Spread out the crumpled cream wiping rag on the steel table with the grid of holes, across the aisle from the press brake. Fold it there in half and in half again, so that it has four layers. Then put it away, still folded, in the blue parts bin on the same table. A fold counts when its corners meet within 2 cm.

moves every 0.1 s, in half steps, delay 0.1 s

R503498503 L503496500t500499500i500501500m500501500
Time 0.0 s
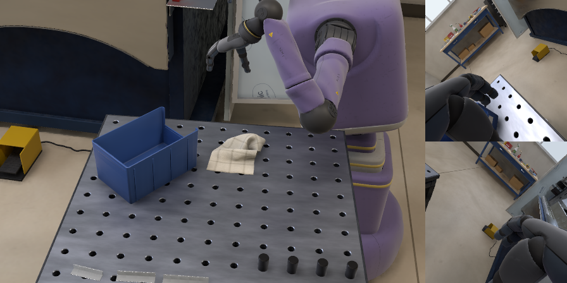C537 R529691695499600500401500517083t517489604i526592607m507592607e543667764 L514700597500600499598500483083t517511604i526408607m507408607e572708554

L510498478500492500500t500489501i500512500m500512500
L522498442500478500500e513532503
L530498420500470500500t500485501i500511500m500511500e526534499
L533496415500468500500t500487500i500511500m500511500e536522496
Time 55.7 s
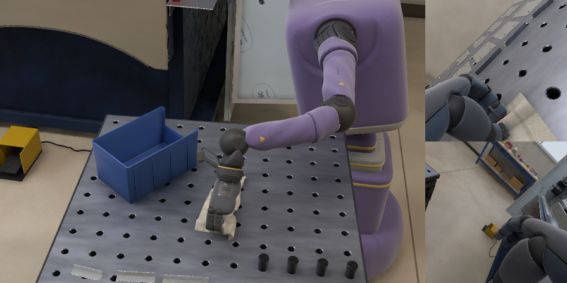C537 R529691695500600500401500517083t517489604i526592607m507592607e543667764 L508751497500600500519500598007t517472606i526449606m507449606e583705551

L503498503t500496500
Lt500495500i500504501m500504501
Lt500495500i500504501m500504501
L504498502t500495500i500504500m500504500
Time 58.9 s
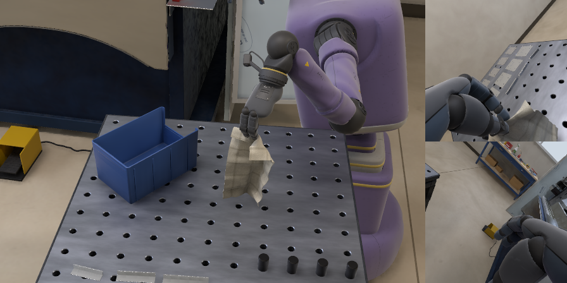C537 R529691695500600500401500517083t517489604i526592607m507592607e543667764 L527696516498600496542505591000t517467608i526456608m507456608e589706551

hold
hold
hold
hold
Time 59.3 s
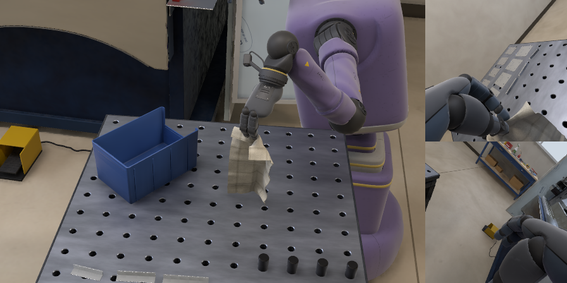C537 R529691695500600500401500517083t517489604i526592607m507592607e543667764 L527696516498600496542505591000t517467608i526456608m507456608e589706551

hold
hold
hold
hold
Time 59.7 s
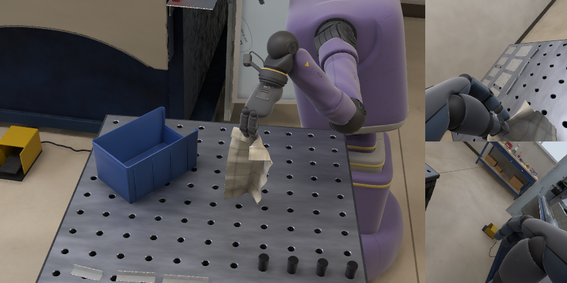C537 R529691695500600500401500517083t517489604i526592607m507592607e543667764 L527696516498600496542505591000t517467608i526456608m507456608e589706551

hold
hold
hold
hold
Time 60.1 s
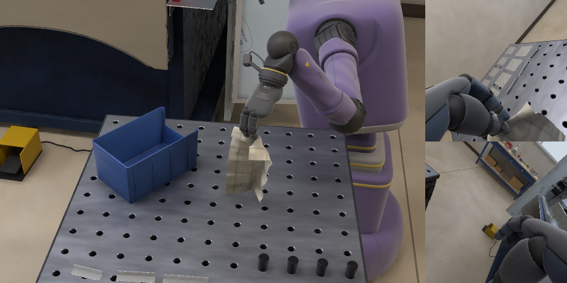C537 R529691695500600500401500517083t517489604i526592607m507592607e543667764 L527696516498600496542505591000t517467608i526456608m507456608e589706551

hold
hold
hold
hold
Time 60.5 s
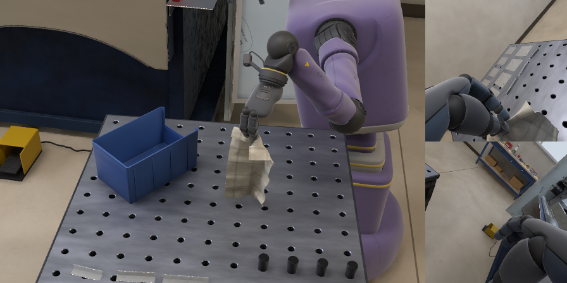C537 R529691695500600500401500517083t517489604i526592607m507592607e543667764 L527696516498600496542505591000t517467608i526456608m507456608e589706551

hold
hold
hold
hold
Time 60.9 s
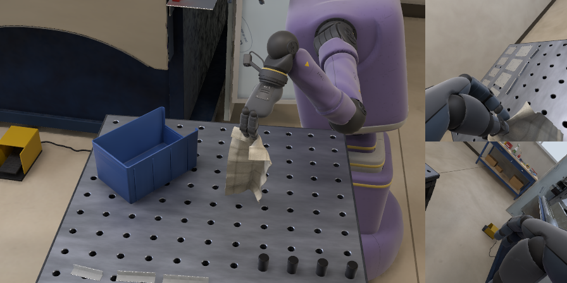C537 R529691695500600500401500517083t517489604i526592607m507592607e543667764 L527696516498600496542505591000t517467608i526456608m507456608e589706551

hold
hold
hold
hold
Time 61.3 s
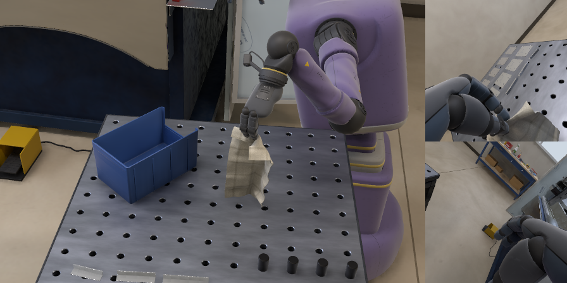C537 R529691695500600500401500517083t517489604i526592607m507592607e543667764 L527696516498600496542505591000t517467608i526456608m507456608e589706551

hold
hold
hold
hold
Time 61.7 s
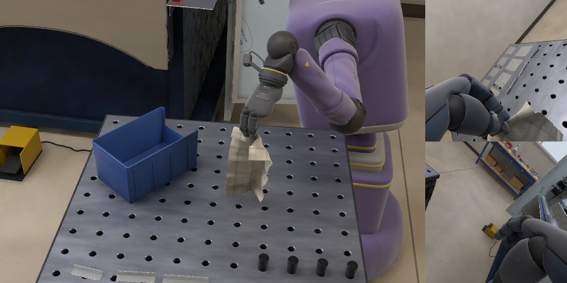C537 R529691695500600500401500517083t517489604i526592607m507592607e543667764 L527696516498600496542505591000t517467608i526456608m507456608e589706551

L480496480498488501500
L461496457497474503500
L453496448496468501500
L455496449496468501500
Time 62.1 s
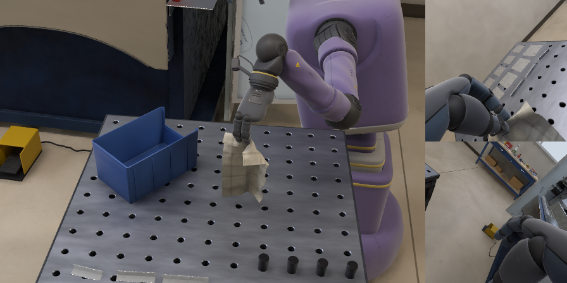C537 R529691695500600500401500517083t517489604i526592607m507592607e543667764 L521696509498600494531506595000t517467608i526456608m507456608e586703551

L459498454494470502500
L461500460494470502500
L474508478497476503500
L486518499498486501500
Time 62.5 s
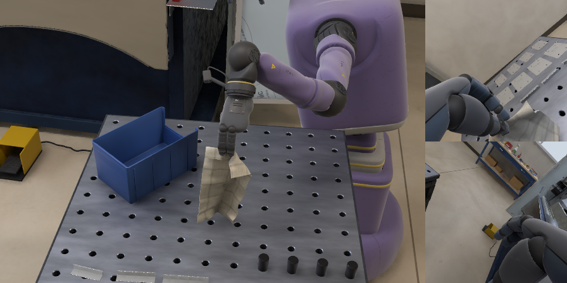C537 R529691695500600500401500517083t517489604i526592607m507592607e543667764 L512696500499600491509509599000t517467608i526456608m507456608e576694552

L501530520498494501500
L512536537
L517540546497500500500
L518542550494500500500
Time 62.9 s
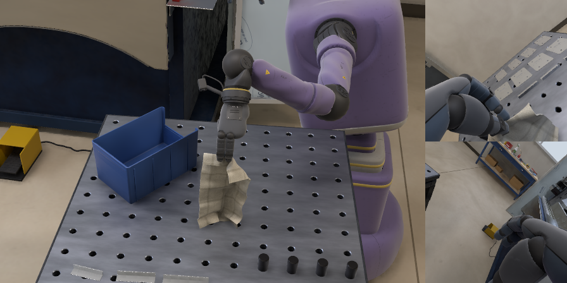C537 R529691695500600500401500517083t517489604i526592607m507592607e543667764 L512704504499599489504511599000t517467608i526456608m507456608e578696552

L518544553490500501500
L518546553487500500500e540520495
L518546553487500500500e536518499
L520546551487500500500e531520500
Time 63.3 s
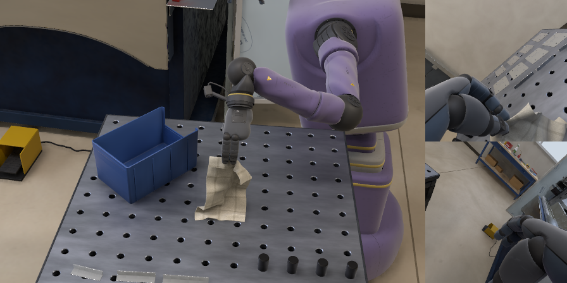C537 R529691695500600500401500517083t517489604i526592607m507592607e543667764 L515714515499598481504519598000t517467608i526456608m507456608e587703551

L518546553487500500500
L518548553487502500500
L520546551488504502500
L520546551490508501500
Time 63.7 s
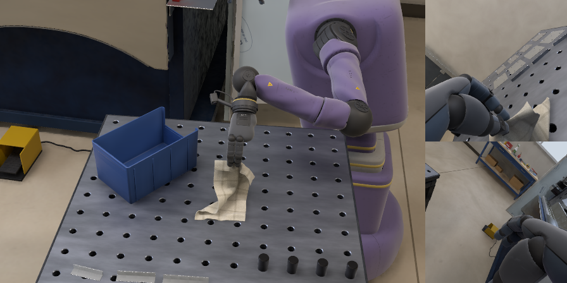C537 R529691695500600500401500517083t517489604i526592607m507592607e543667764 L519725526498596471505529595000t517467608i526456608m507456608e594708551

L520546551490508501500
L518546550490508501500
L517544548492510499500e511500501
L516542547493510501500e510496499
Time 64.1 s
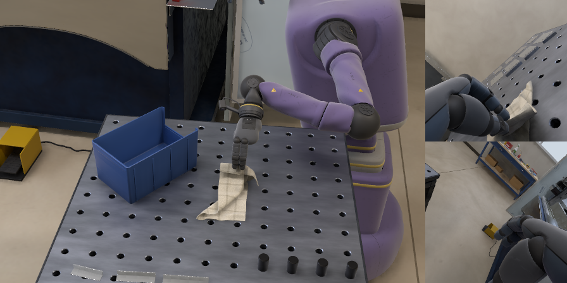C537 R529691695500600500401500517083t517489604i526592607m507592607e543667764 L522736537495593463511537592000t517467608i526456608m507456608e599711552

L517538546496510501500e511506501
L518534543500510500500e508514504
L515532540502510499500e507512502
L512530537500510500500
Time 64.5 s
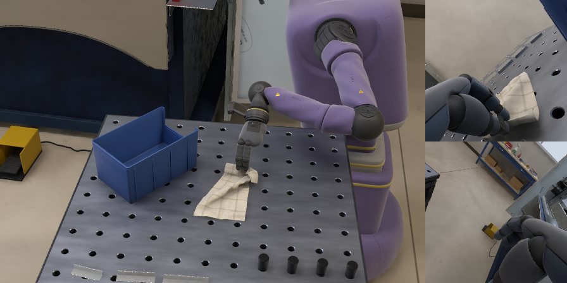C537 R530691695500600500401500517083t517489604i526592607m507592607e543667764 L525745547492592462519539590000t517467608i526456608m507456608e602712552

L509516524501506502500
hold
L504498502
hold
hold
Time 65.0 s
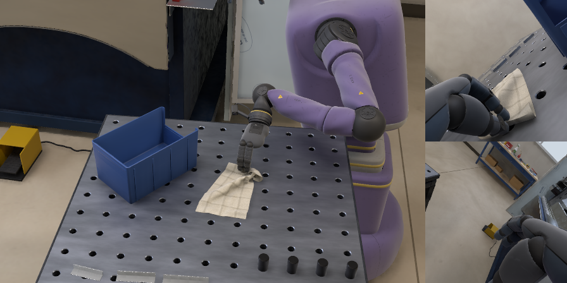C537 R529691695500600500401500517083t517489604i526592607m507592607e543667764 L527748551490592463522539590000t517467608i526456608m507456608e603713553

L501496502
hold
Lt500489497i500506497m500504498
Lt500500499i500496499m500495499
Lt500511499i500484499m500481500
Lt500519498i500481499m500479499
Lt500518499i500482499m500485499
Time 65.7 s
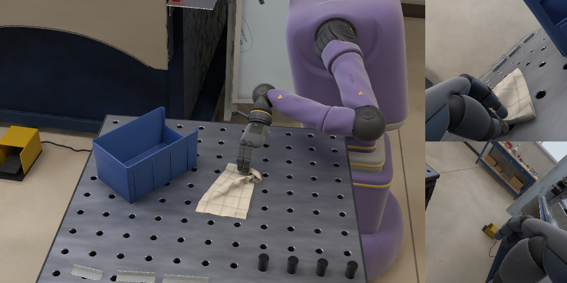C537 R529691695500600500401500517083t517489604i526592607m507592607e543667764 L527748551490592463522539590010t517471607i526446608m507446608e603713553

Lt500512499m500490499
Lt500507499
Lt500506500
Lt500506500
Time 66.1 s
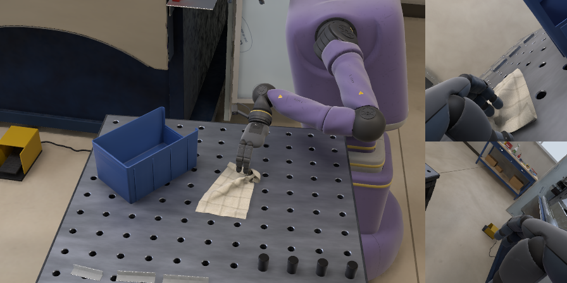C537 R529691695500600500401500517083t517489604i526592607m507592607e543667764 L526748551490592463522539590036t517484605i526433607m507433607e603713553

hold
Lt499506500
hold
L504494505
L506482513499502498500
L509468516
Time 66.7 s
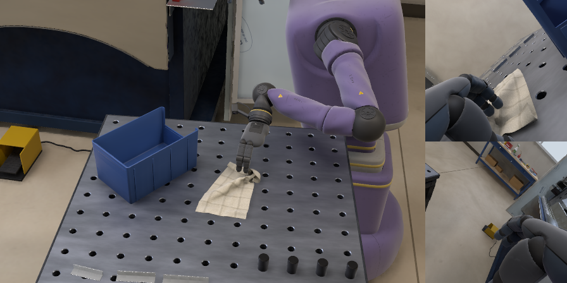C537 R529691695500600500401500517083t517489604i526592607m507592607e543667764 L527748551490592463522539590042t516489605i526432607m507432607e603713553

L511464517t500498500
L516466513504500499500
L519466505516500497500t500497500
L525466495525500495500
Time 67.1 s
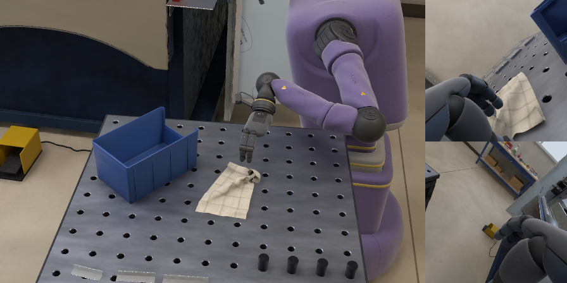C537 R529691695500600500401500517083t517489604i526592607m507592607e543667764 L529741554491593465523536590041t516489605i526432607m507432607e604714553

L529468488529500491500e521516509
L530470486529500491500e516510507
L530470486530500493500e517502504
L531470484530500493500e515494503
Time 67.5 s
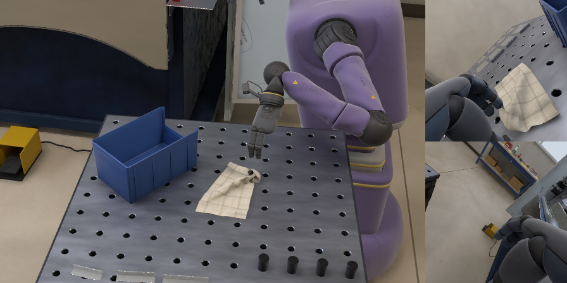C537 R529691695500600500401500517083t517489604i526592607m507592607e543667764 L535735552496599486524514596040t516488605i526432607m507432607e609718555

L531472484530500493500e518486500
L531470484530500493500e514482498
L531472484530500493500e512482498
L525476487526500494500e506482498
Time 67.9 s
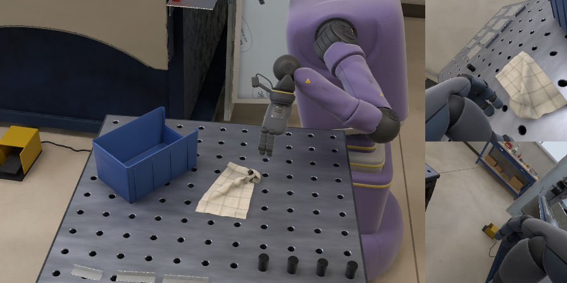C537 R530691695500600500401500517083t517489604i526592607m507592607e543667764 L542729549502599510524490597040t516488605i526432607m507432607e614716555

L516484494515500496500
L506492500
hold
hold
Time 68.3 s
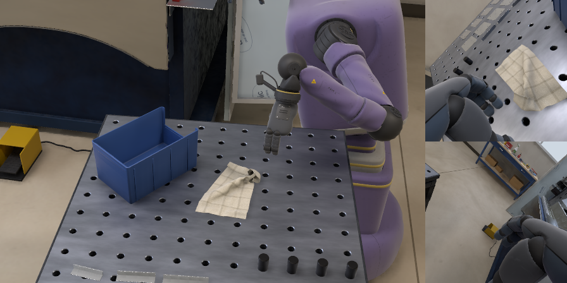C537 R529691695500600500401500517083t517489604i526592607m507592607e543667764 L544727548504598520524480595040t516488605i526432607m507432607e615714555

L477510470494502502500t500490500i500510500m500510500
L453520438490502503500t500488500i500512500m500512500
L444526427488502502500t500489500i500511500m500511500
L445526428487502503500t500497500e470478489
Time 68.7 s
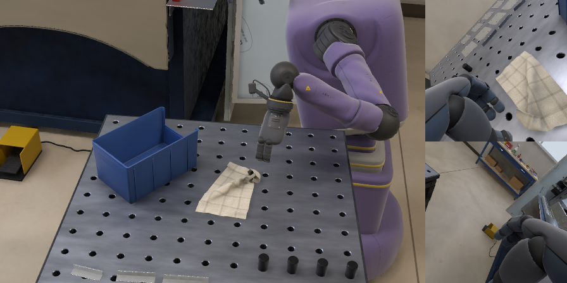C537 R529691695500600500401500517083t517489604i526592607m507592607e543667764 L538730539504599515525484596022t516479606i526442607m507442607e613713554

L445524426487502506500t500497500e467484491
L445524426487502506500e455502493
L444524427488504505500i500503499m500502499
L445526428488504505500t500498500i500500499m500500499
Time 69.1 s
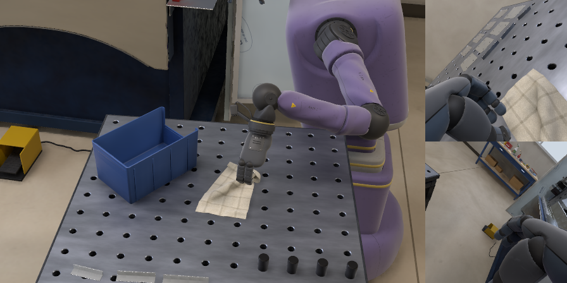C537 R530691695500600500401500517083t517489604i526592607m507592607e543667764 L525737522502600507527493596015t516476606i526445607m507445607e605711553

L455530441488502505500
L467534455490500503500i500499500m500499500
L482540476
L496542493
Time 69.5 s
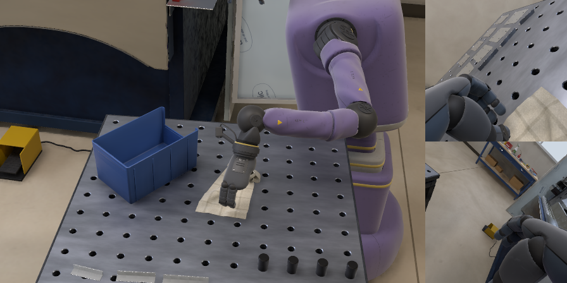C537 R529691695500600500401500517083t517489604i526592607m507592607e543667764 L516744510501600500529500596014t517474606i526445606m507445606e597709551

L502534499
L503524500e500514503
L501512502
hold
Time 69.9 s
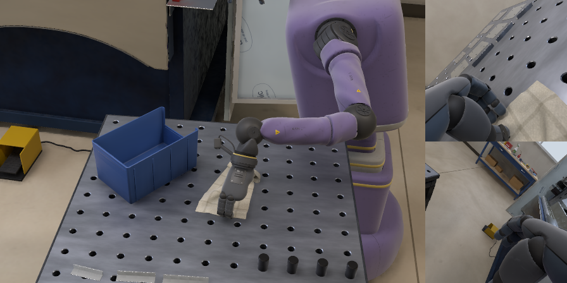C537 R530691695500600500401500517083t517489604i526592607m507592607e543667764 L516751510500600500529501596013t516474605i526446606m507446606e597711552

Lt501500500
Li500500501
L504506499t502500500
L507504486i500499501
L508500472
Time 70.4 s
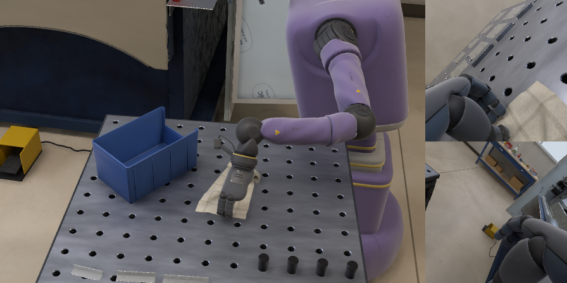C537 R530691695500600500401500517083t517489604i526592607m507592607e543667764 L516751509500600500529500596013t516475605i526446606m507446606e597711552

L509500461
L510500455
L510500453
L507500452498500501500i500498501
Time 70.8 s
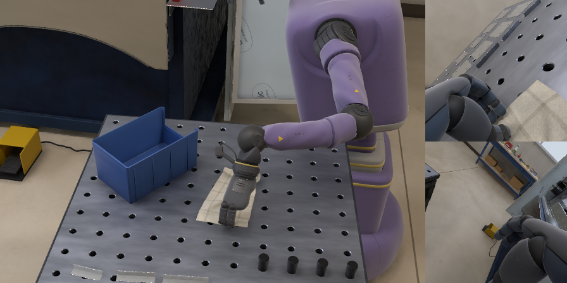C537 R529691695500600500401500517083t517489604i526592607m507592607e543667764 L517751500500600500529500596013t517474605i526446606m507446606e595711552

L504500452i500497502
L504500455
L505500472
L505500491
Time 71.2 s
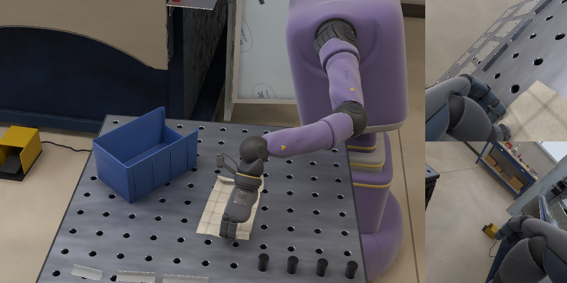C537 R529691695500600500401500517083t517489604i526592607m507592607e543667764 L517751491499600499529501596013t518474605i526446606m507446606e591709551

hold
Lt499500500
hold
hold
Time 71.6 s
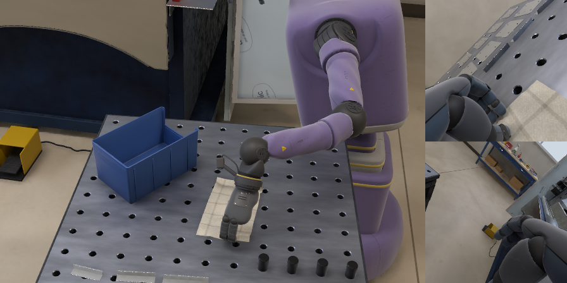C537 R529691695500600500401500517083t517489604i526592607m507592607e543667764 L518751490499600499529501596013t517474605i526446606m507446606e590709551

hold
hold
hold
Lt499499501
